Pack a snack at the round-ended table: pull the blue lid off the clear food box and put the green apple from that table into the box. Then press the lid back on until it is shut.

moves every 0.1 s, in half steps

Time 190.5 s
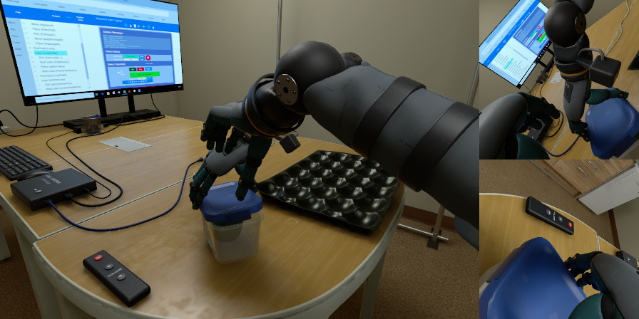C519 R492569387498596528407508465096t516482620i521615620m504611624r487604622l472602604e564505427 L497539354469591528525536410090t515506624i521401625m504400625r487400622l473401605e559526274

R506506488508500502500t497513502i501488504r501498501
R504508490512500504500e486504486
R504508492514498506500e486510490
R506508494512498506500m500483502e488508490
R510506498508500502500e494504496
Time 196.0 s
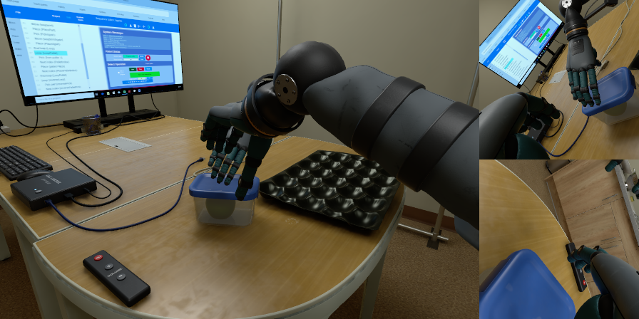C519 R494563414462592506485500401096t515469612i521625612m504625613r488626609l471621589e576522448 L497539354469591528525537410090t515506624i521401625m504400625r487400622l473401605e559526274

R542430491
R550436489
R552442487
R548450489
R542460491
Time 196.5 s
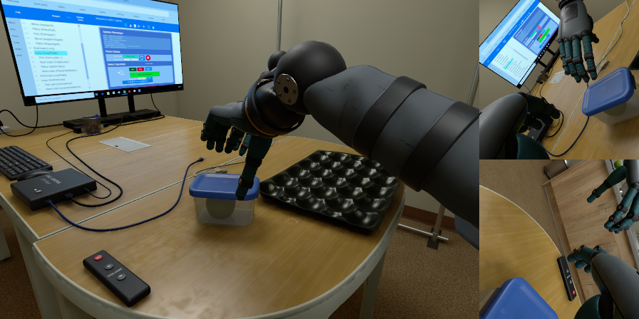C519 R506547412462592506485500401096t515469612i521625612m504625613r488626609l471621588e585520451 L497539354469591528525537410090t515506624i521401625m504400625r487400622l473401605e559526274

R534466491
R520480494
R508494496
hold
hold
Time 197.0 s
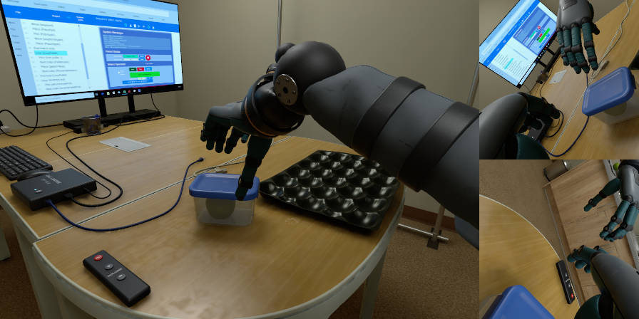C519 R510544411462592506485500401096t515469612i521625612m504625613r488626609l471621588e587520452 L497539354469591528525536410090t515506624i521401625m504400625r487400622l473401605e559526274

hold
hold
hold
hold
hold
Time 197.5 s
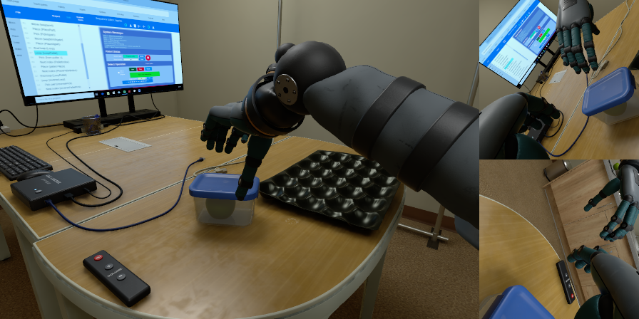C519 R510544411462592505485500401096t515469612i521625612m504625613r488626609l471621588e587520452 L497539354469591528525536410090t515506624i521401625m504400625r487400622l473401605e559526274

done
